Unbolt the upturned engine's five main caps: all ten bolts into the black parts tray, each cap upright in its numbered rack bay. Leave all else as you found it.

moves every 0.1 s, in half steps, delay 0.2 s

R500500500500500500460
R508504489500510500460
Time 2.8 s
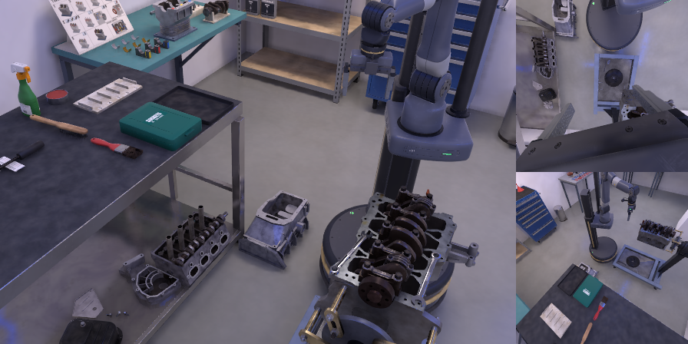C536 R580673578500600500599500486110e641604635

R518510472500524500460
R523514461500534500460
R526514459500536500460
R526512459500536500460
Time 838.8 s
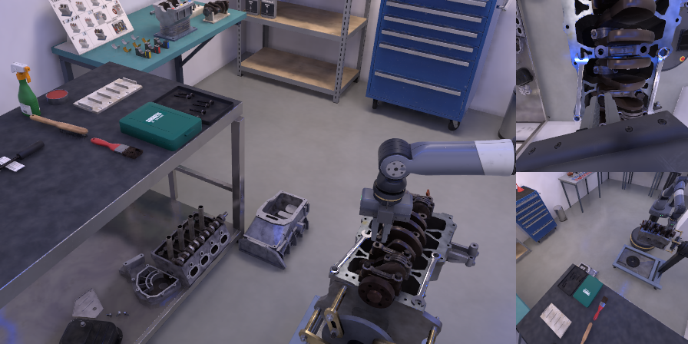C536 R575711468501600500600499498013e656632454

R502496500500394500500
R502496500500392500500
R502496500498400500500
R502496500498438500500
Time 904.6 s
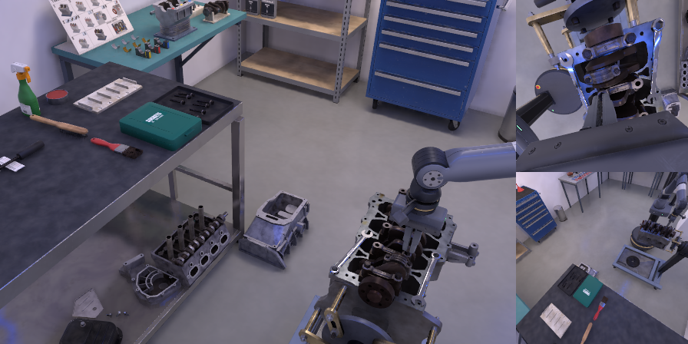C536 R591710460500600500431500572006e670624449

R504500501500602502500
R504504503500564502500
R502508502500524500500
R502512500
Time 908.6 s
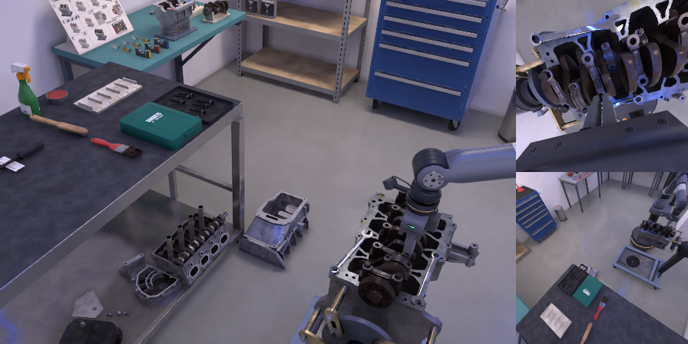C536 R591711460500600501538500592005e670624449

hold
hold
R502504498
R502492498500502498500
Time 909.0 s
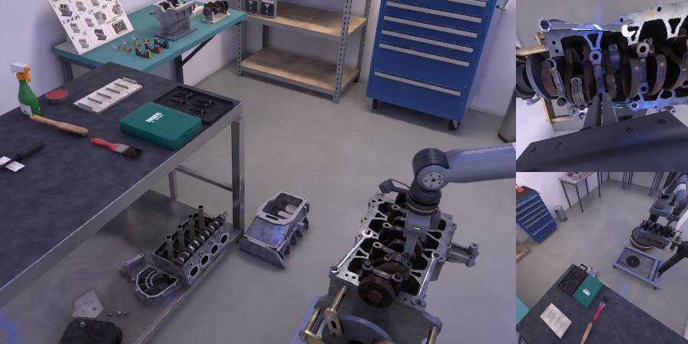C536 R591711460499600500534500594005e670624449

R502490498500514500500
R502492500500534502500
R502498500500566500500
R502498500500594500500
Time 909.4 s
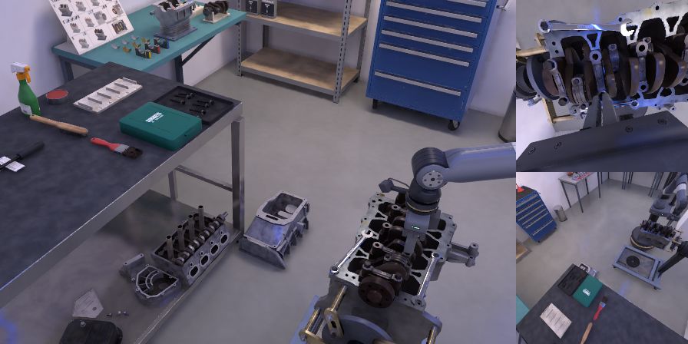C536 R591710459500600500545500589006e670624449

R502498500500606500500
R504498503500610500500
R502500502500608500500
R502500500500610500500
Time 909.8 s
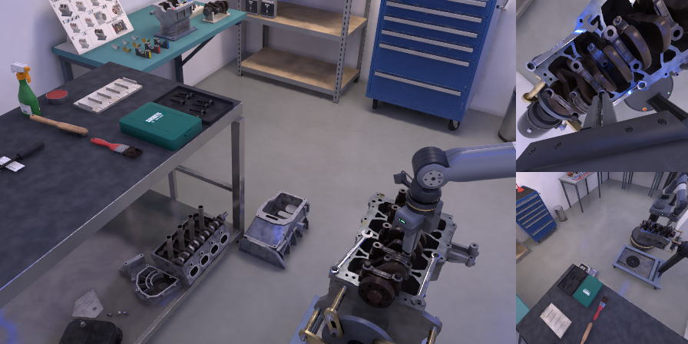C536 R591710459500600500589500545006e670624449

R502498500500612500500
R502498500500610500500
R502498500500610500500
R502498500500608500500
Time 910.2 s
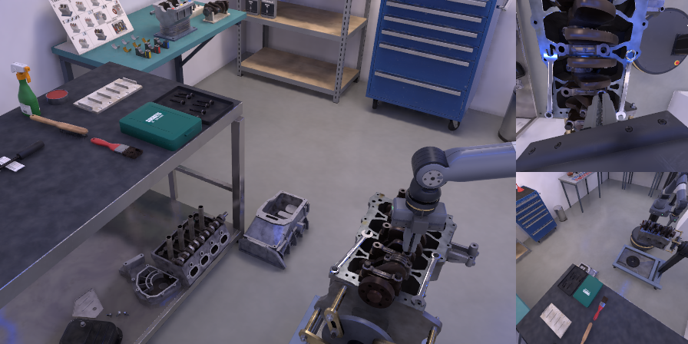C536 R591710460500600500593500464006e670624449

R504498501500608500500
R504498501500610500500
R502500500500610500500
R502500500500610500500
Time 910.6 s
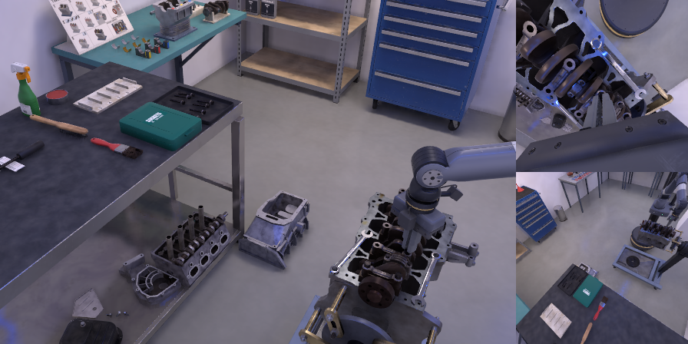C536 R591710459500600500538500407006e670624449

R502500500500608500500
R504498501500610500500
R502498500500610500500
R502498500500610500500
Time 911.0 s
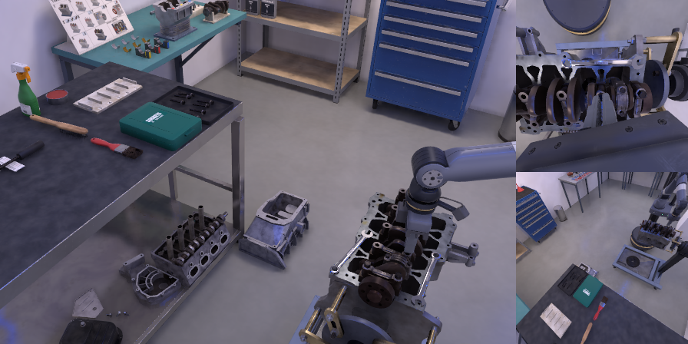C536 R591710459501600500449500414006e670624449

R502500502500608500500
R502498502502608500500
R502498502502610500500
R504498501500610502500
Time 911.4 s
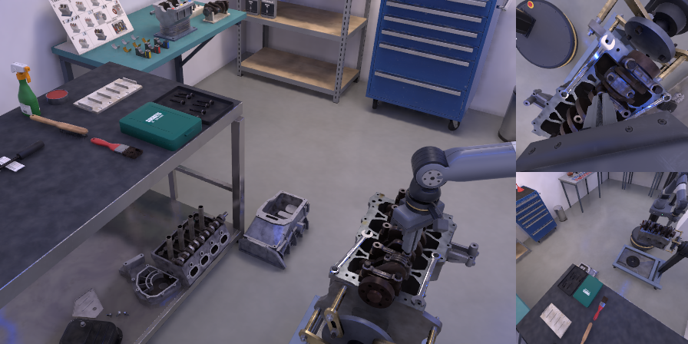C536 R591710460500600500405500469006e670624449

R504500501500610502500
R504498501500610500500
R502498500500608500500
R502498500500612500500
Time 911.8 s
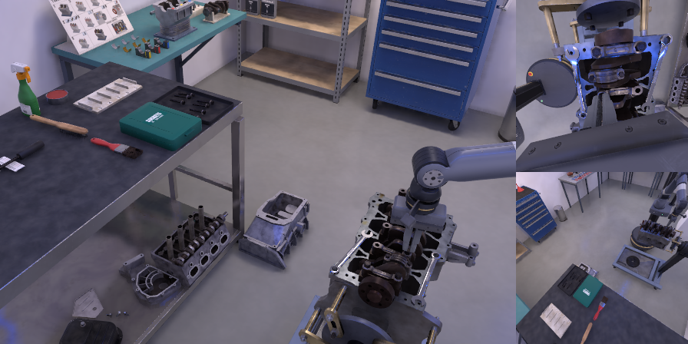C536 R591710460500600500417500556006e670624449

R504498501500610500500
R504500501500602500500
R504504501500562500500
R502508500500522500500
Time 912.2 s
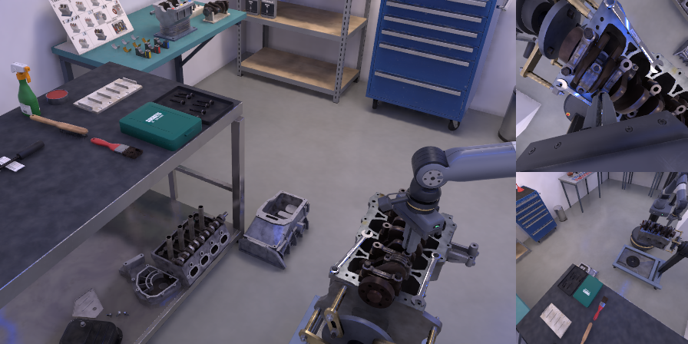C536 R591710460500600500484500599006e670624449

R502512500
R502514500
R502516500500500500500
hold
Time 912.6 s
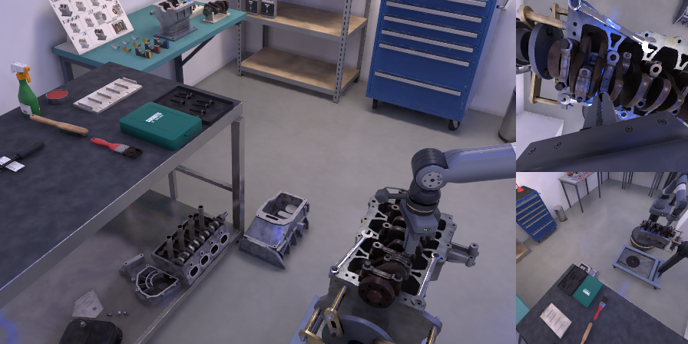C536 R591711460500600500494500600006e670624449

hold
R502516500500484500500
R502516500500464500500
R502514500498432498500
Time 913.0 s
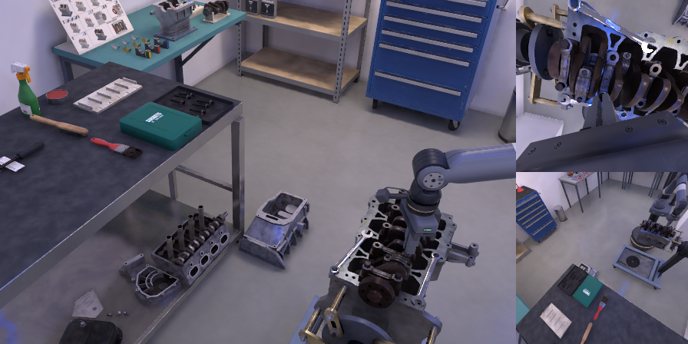C536 R591711460500600500493500600006e670624449

R502514500498404498500
R502514500500390500500
R500514500500388500500
R500516500500388498500
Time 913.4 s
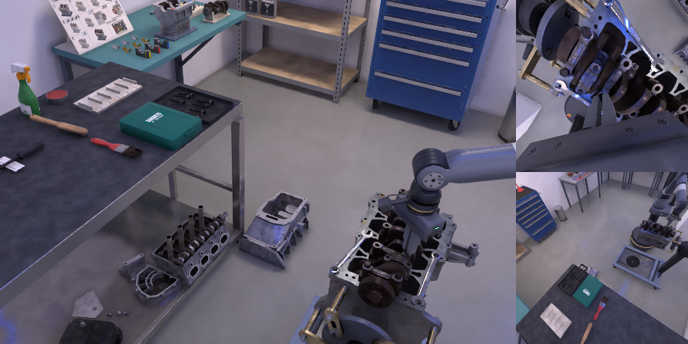C536 R591711460499600500433499575006e670624449

R500516500498388498500
R500516498498390498500
R500516498500388500500
R500516498500388500500
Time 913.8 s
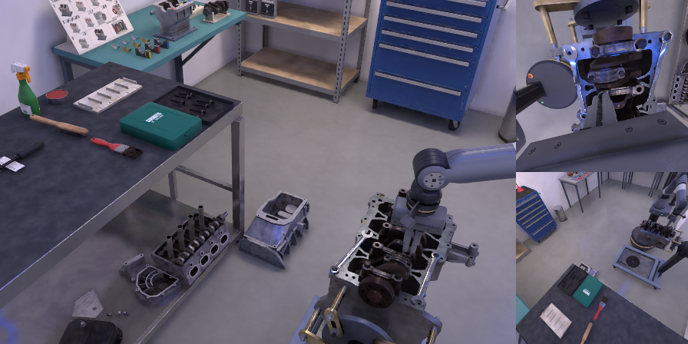C536 R591711460500600500401500512006e670624449

R500514498498388498500
R500514498498388498500
R501516496500388498500
R501516496500386500500
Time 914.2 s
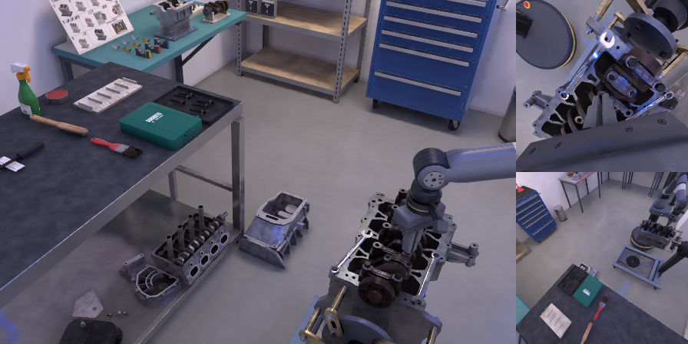C536 R591711460500600500423500437006e670624449

R501516496500386498500
R501516496500388498500
R503514496498390498500
R503514496498388498500
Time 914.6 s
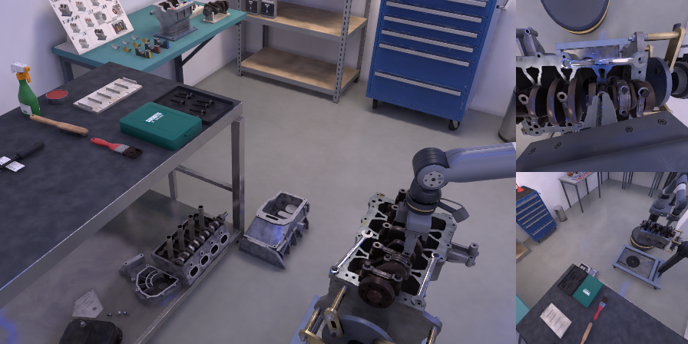C536 R591711460500600501495501400005e670624449

R502514498500388500500
R502514498500388500500
R504514499500388498500
R504514499500388498500
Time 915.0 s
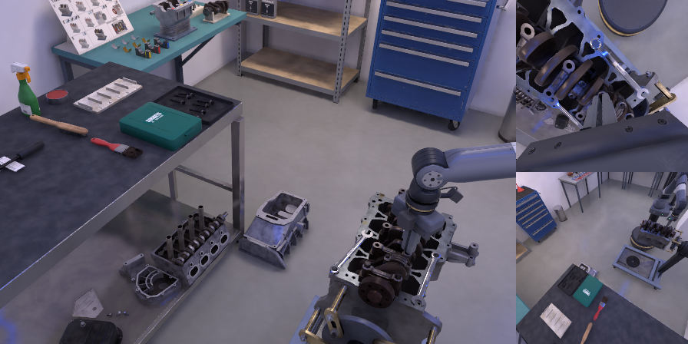C536 R591711460499600500576501435005e670624449

R504514499500388498500
R504516499500388498500
R504516499498388498500
R504516501498390498500
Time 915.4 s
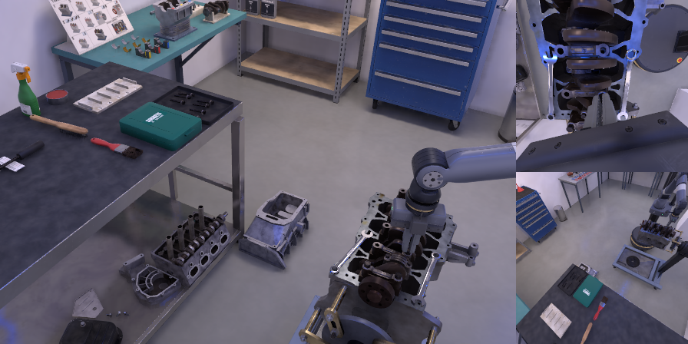C536 R591711460500600501600500502005e670624449

R504516501500390500500
R504516501500388500500
R504516501500396498500
R504516501500434498500
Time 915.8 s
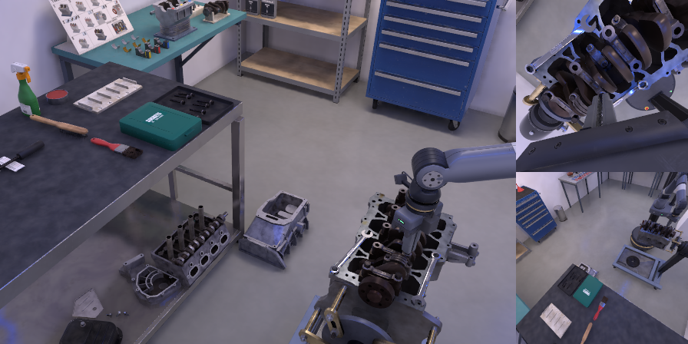C536 R591711460499600500567500574005e670624449

hold
R504516501500494500500
hold
hold
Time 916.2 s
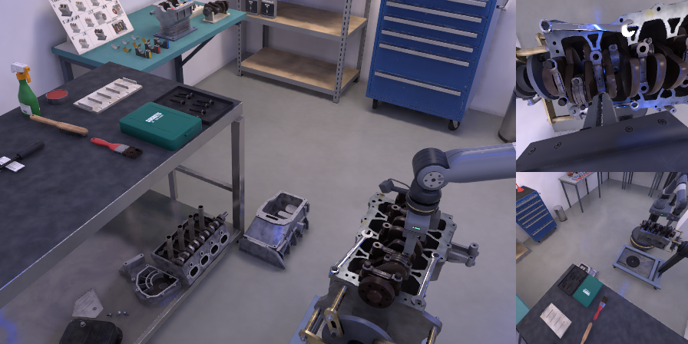C536 R591711460499600500534500594005e670624449

R504502503
R504492503498502498500
R504490501500514498500
R502492500500534500500
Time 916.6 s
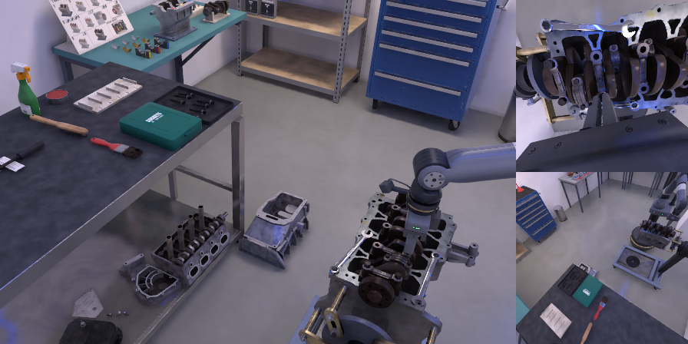C536 R591711460500600500534500594006e670624449

R502498500500566500500
R502498500500594500500
R502498500500608500500
R502498500500610500500
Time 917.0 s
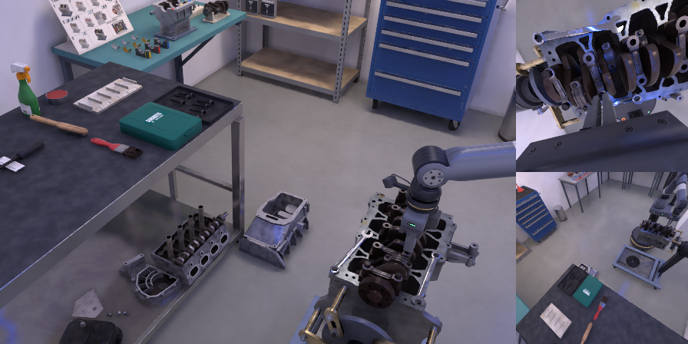C536 R591710460500600500565500576006e670624449

R502498500500610500500
R502500500500608500500
R504500501500608500500
R504500503500608500500
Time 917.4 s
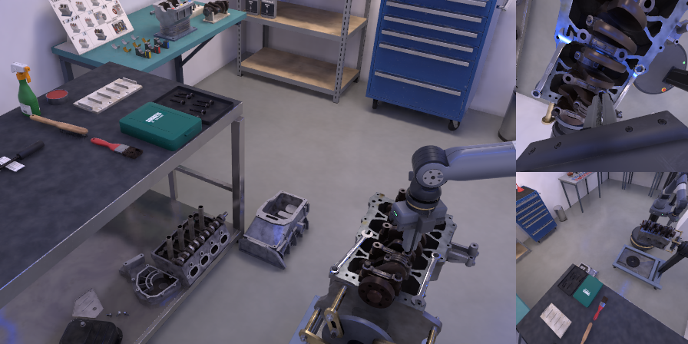C536 R591710460500600500600500504006e670624449

R502498502500610500500
R502498500500610500500
R502498500500612500500
R502498500500610500500
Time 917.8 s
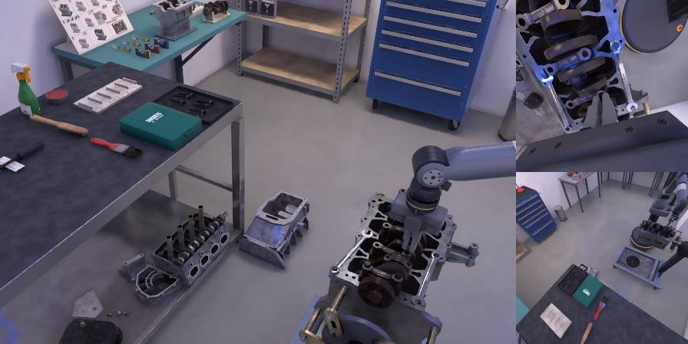C536 R591710460500600500572500430006e670624449

R502498500500610500500
R502498500500610500500
R504500501500608500500
R504500501500610500500
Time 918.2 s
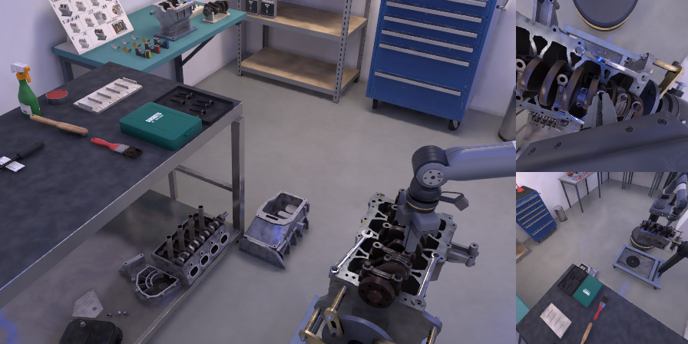C536 R591710460500600500487500401006e670624449

R502498500500610500500
R502498500500610500500
R504498501500608500500
R504498501500610500500
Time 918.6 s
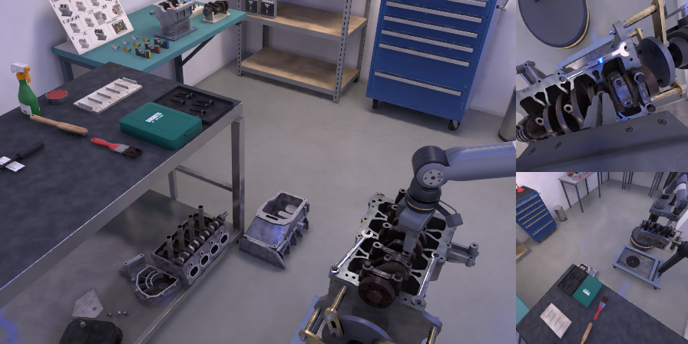C536 R591710460500600500419500441006e670624449

R502498500500610500500
R502500500500610500500
R502500500500610500500
R502500500500610500500
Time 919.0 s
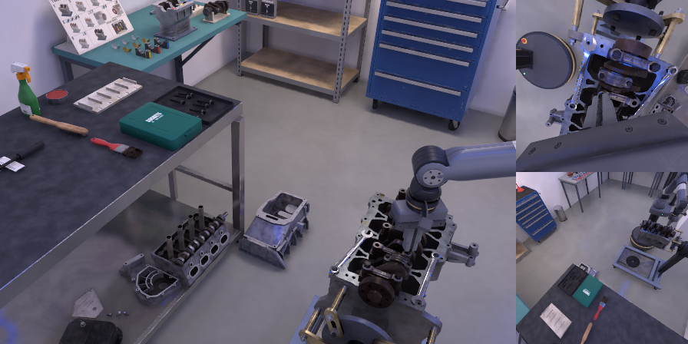C536 R591710459501600500400501509006e670624449

R502498502502608500500
R504498503502610500500
R504498501500610502500
R502500500500602502500
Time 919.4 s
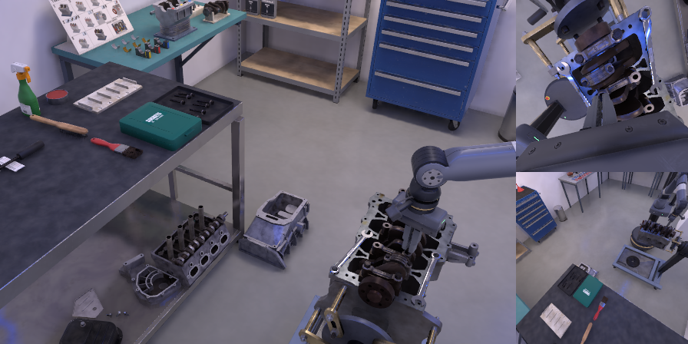C536 R591710460501600500439500579006e670624449

R502502500500564500500
R502508500500522500500
R502512500
R504514501
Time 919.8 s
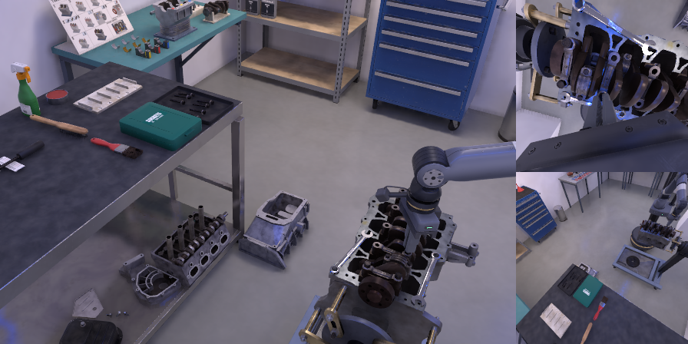C536 R591710460500600500494500600006e670624449

R504514501
hold
hold
R504516501500484498500
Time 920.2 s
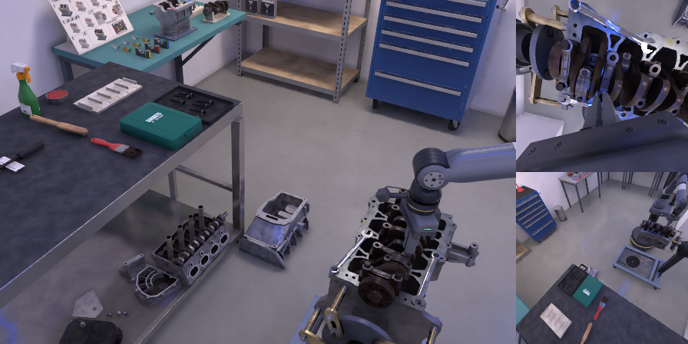C536 R591711460499600500494500600006e670624449

R504516501500464498500
R504516503498432498500
R502516502498404498500
R502514502500392498500
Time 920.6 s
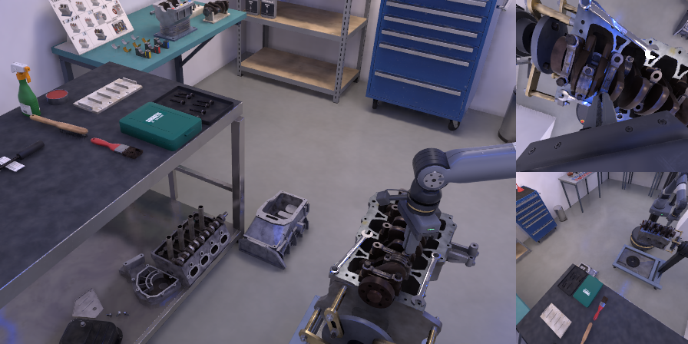C536 R591711460500600500459500591006e670624449

R502514502500388500500
R502514502500388500500
R502514500500388498500
R502514500500388498500
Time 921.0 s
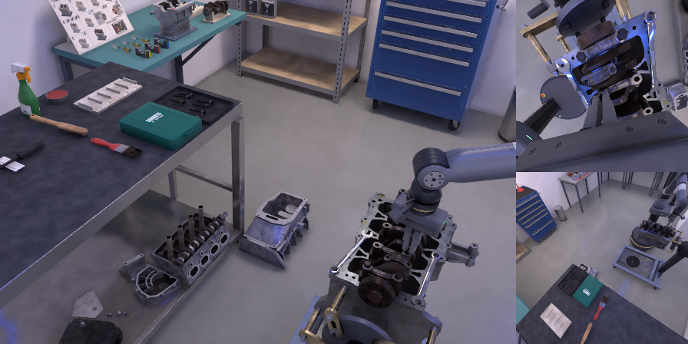C536 R591711460499600500409499542006e670624449

R502514500498386498500
R500516500498388498500
R500516500500388500500
R500516500500388500500
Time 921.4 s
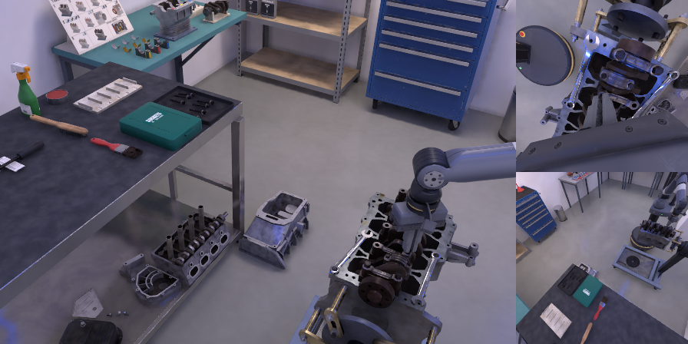C536 R591711460500600500412500453006e670624449

R500516498500388498500
R500516498500390498500
R500514498500386498500
R502514498500388498500
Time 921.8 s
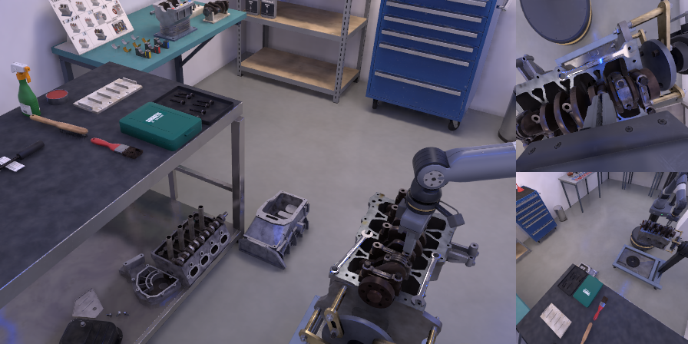C536 R591711460500600500465500406006e670624449

R502514498500390498500
R503516496498388498500
R503516496498388498500
R503516496500388500500
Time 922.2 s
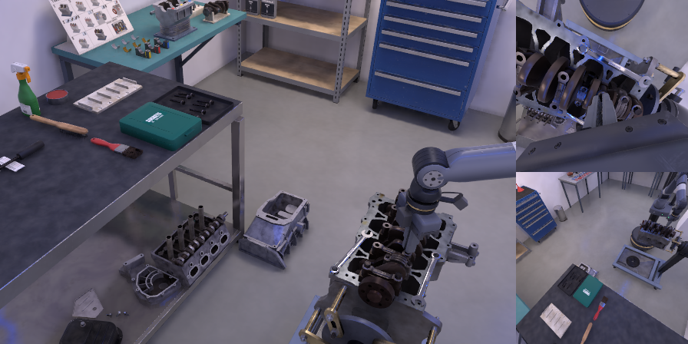C536 R591711460500600500553500415006e670624449

R504516497500390500500
R504516497500388498500
R504514499500388498500
R504514499500386498500
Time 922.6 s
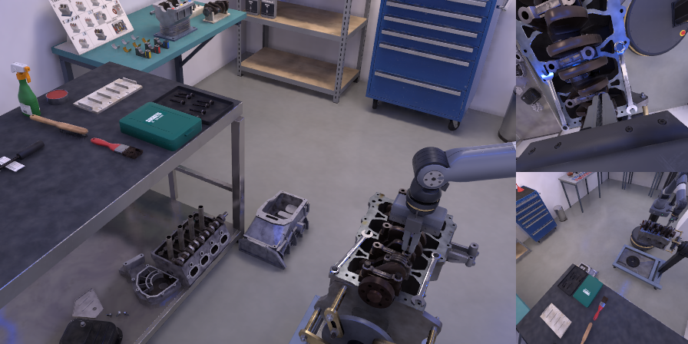C536 R591711460499600501598501480005e670624449

R504514499500388498500
R504514499498388498500
R504514499498388498500
R504514499500388500500
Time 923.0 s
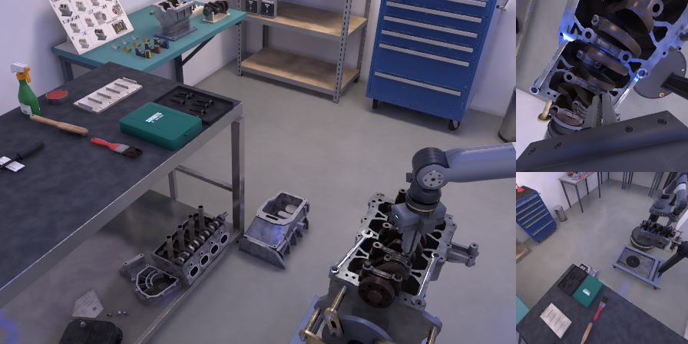C536 R591711460500600500587500550005e670624449

R504514499500396500500
R504514501500434498500
R504514501498474498500
hold
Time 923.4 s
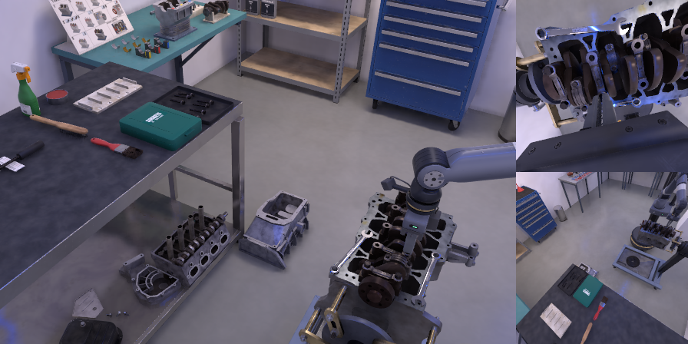C536 R591711460499600500536500593005e670624449

hold
R504502501
R504492501500502498500
R504490501500514500500
R502492500500534502500
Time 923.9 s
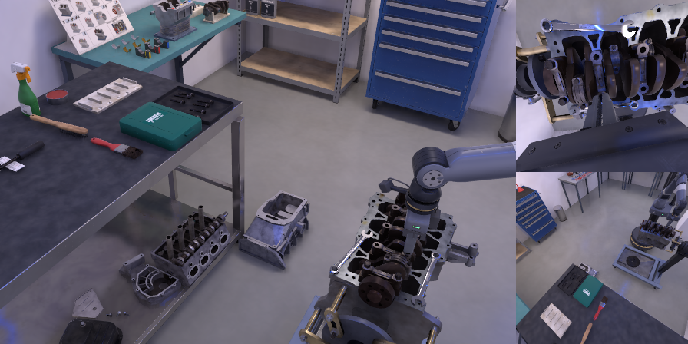C536 R591711460500600500534500594006e670624449

R502498500500566500500
R502498500500594500500
R502498500500606500500
R504498501500610500500
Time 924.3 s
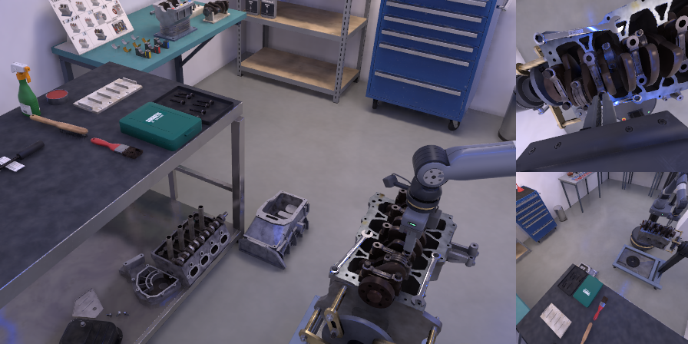C536 R591709460500600500565500576006e670624449

R504500501500610500500
R502500500500608500500
R502498500500608500500
R502498500500610500500
